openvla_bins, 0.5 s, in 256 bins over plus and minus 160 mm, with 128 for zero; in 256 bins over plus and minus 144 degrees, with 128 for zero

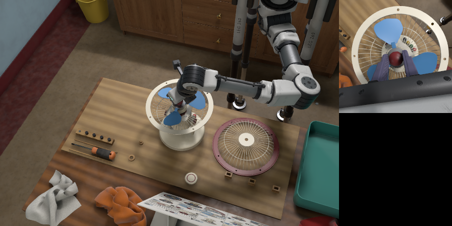R 32 -53 1312, -18 24 95, 79 -54 28, 30. Base. Camera 1297, -8 -56 -83

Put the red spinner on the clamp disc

129 128 128 129 136 140 62 128 128 128
